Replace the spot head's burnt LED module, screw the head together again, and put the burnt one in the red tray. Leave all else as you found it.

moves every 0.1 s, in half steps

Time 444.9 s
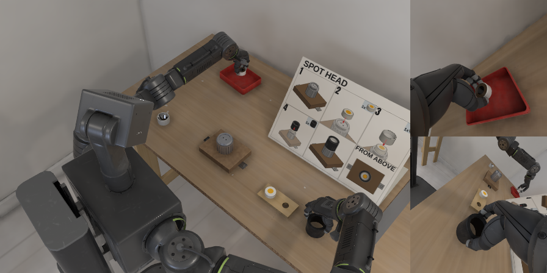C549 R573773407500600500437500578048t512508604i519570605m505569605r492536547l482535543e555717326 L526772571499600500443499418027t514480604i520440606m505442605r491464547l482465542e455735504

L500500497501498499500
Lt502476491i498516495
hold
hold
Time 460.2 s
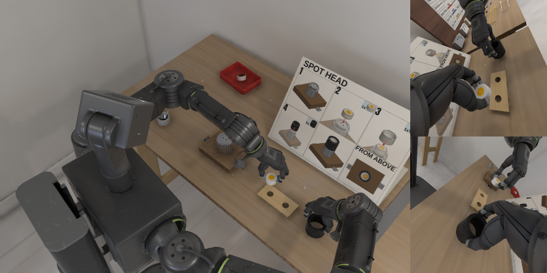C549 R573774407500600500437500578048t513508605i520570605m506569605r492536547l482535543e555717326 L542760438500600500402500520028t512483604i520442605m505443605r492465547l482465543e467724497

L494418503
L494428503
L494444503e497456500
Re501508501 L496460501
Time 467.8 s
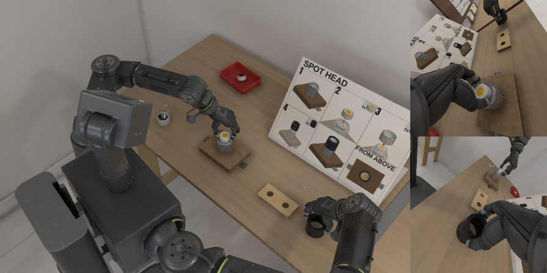C549 R573773407500600500437500578048t512508604i519570605m506569605r492536547l482535543e555718326 L509764482500600500402500520028t512482604i519442605m505443605r492464547l482465542e417723515

hold
hold
hold
L499506501t501484497i499509498m500507498
Rt503522496 L499504501t500495499i500503499m500502499
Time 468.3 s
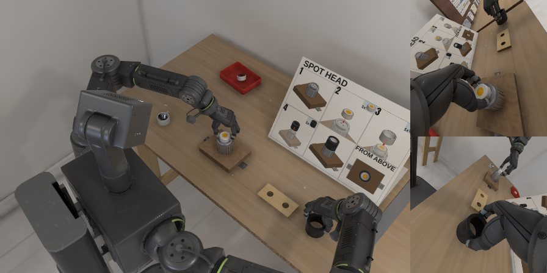C549 R573773407500600500437500578048t512508604i519570605m506569605r492536547l482535543e555718326 L509764482501600500402501520028t512483604i519442605m505443605r492464547l482465542e417723515

L499502501t500501500i500499500m500499500
L497500500t500501500i500498500m500498500
L497496500t500501500i500497500m500497500
L497494500t500501500i500497500m500497500
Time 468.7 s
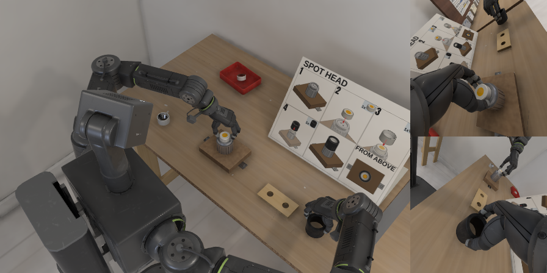C549 R573773407500600500437500578048t514508604i519570605m506569605r492536547l482535543e555718326 L509764482500600500402500520033t512485604i520440605m505441605r492464547l482465542e417723515

L499486499t500505500i500493500m500492500r500500501l500500501
L499480499t500506500i500493500m500492500r500501503l500501503
L499474499t500503500r500502506l500502505
Rt500522497 L497474500r500500504l500501504
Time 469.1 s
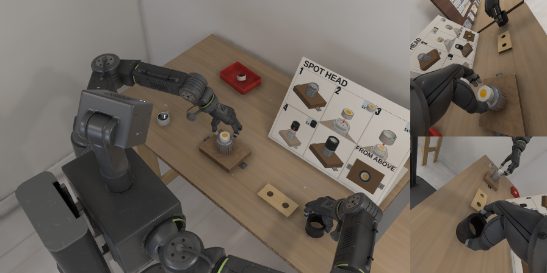C549 R573773407500600500437500578048t514508604i519570605m506569605r492536547l482535543e555718326 L509761482500600500402500520045t512490604i520433605m505433605r492466551l482467546e417722515

L497480500r500500502l500500502
Lr500500502l500500501
Ll500500501
hold
Lr500501503l501501502
hold
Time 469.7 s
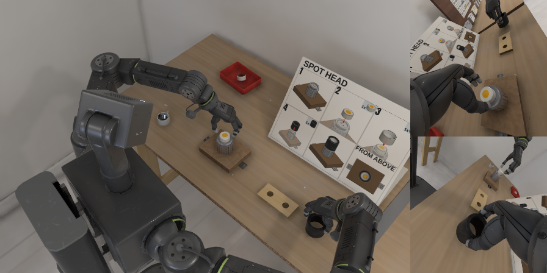C549 R573773407500600500437500578048t513508604i519570605m506569605r492536547l482535543e555718326 L509759482500600500402500520045t512490604i520433605m505432605r492466553l481467548e417722515

Lt500494500i500505500m500505500
Lt500488500i500511500m500511500l500500501
Lt500488500i500512500m500512500
Lt500489500i500511500m500511500
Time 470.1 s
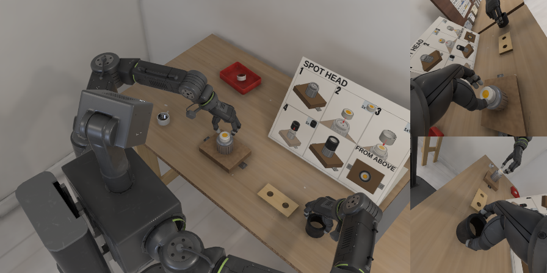C549 R573773407500600500437500578048t513508604i519570605m506569605r492536547l482535543e555718326 L509759482500600500402500520031t512483604i520439605m505439605r492467556l482468550e417722515

Lt501498500i500501500m500501500
Lt501491498i500504499m500504499r500499498l500500499
Lt500498500i500502500m501502500r500499500l501500500
Lt500496499i500503499m500504499r500500499
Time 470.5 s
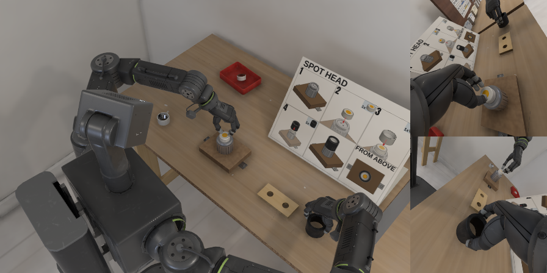C549 R573773407500600500437500578048t513508604i519570605m506569605r492536547l482535543e555718326 L509759482500600500402500520014t513473604i520447605m505446605r492466555l482467550e417722515

Lt501490497i499506499m500506498r500500498l500499498
Lt500501500i501500500m500501500r500501500l499500500
Lt501494498i500503499m500503499r500500499l500500499
Lt499506502i501498501m500498502r500500502l500500501
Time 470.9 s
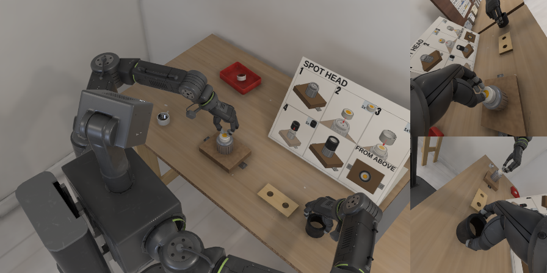C549 R573773407500600500437500578048t513508604i519570605m506569605r492536547l482535543e555718326 L509759482500600500402500520006t513469602i520450604m505450604r492466554l482467549e417722515

Lt500497500i500501500m500501500r500499500
Lt501491497i499504499m500504498r500499498l500499498
Lt500503501i500499500m500498500r500500501l500500501
Rt500522496i500490500m500489498 Lm500497501
Lt499511503i501494502m500493502r500500502
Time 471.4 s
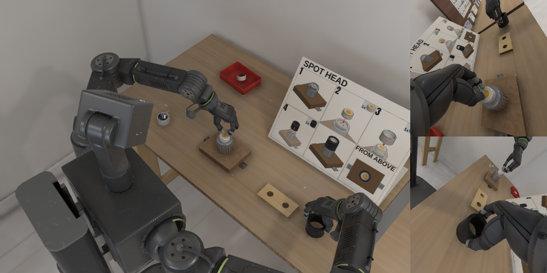C549 R573773407500600500437500578048t512508604i519570605m506569605r492536547l482535543e555718326 L509759482500600500402500520007t513469603i520450604m505449604r492466555l482467550e417722515

L496502498t499507501i500495501
L494502500
L494502500
Lt500501500
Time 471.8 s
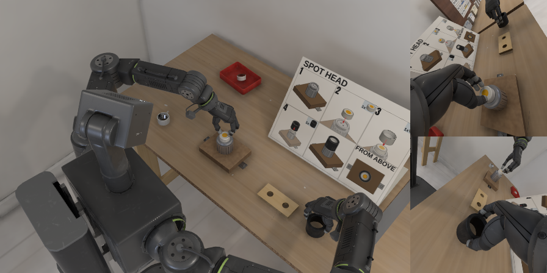C549 R573773407500600500437500578048t511509604i520570606m506569605r492536547l482535543e555718326 L509760482500600500402500520018t512476604i520445605m505445605r492466556l482467550e417722515

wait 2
Lt500497500i500502500m500501500
L500500500t501490498i500505499m500505499r500500498l500500499
Rt503522497m499488498 Lt500496499i500502499m500502499r500501500
L499502499t500501500i501500500m500501500l501500500
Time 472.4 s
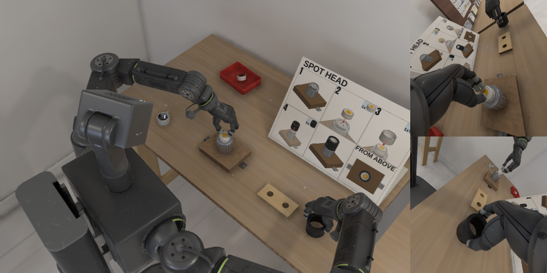C549 R573773407500600500437500578048t511509604i520570606m506569605r492536547l482535543e555718326 L509760482500600500402500520009t513470603i520448605m505448605r492466555l482467550e417722515

L499504499i500498501m500498501r500500501
L499504499m500499501l500500501
L499504499
L497504500
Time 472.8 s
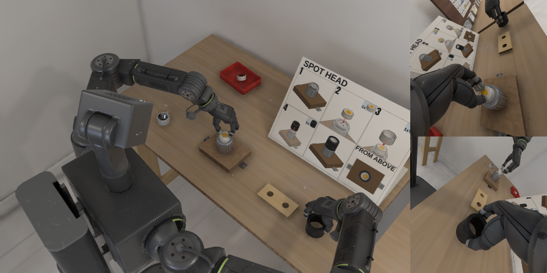C549 R573773407500600500437500578048t513509604i520570606m505569605r492536547l482535543e555718326 L509761482500600500402500520015t513474604i520446606m505447605r492466556l482467550e417722515

L497504500
L497506500
hold
L499508499t500501501
